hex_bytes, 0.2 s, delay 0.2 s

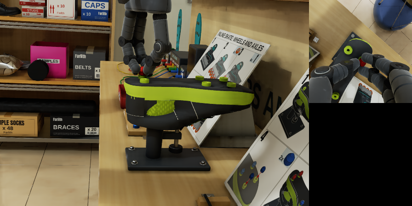R -12 145 850, 0 100 0, -68 0 73, 0, tips 0 -13 176, 15 11 177, -15 6 176. Base. Camera 359, 2 26 97, 100 -7 0

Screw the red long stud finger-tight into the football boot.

80C80A7FD7FD7F5C5EFFF800800800800800800800800800800800800
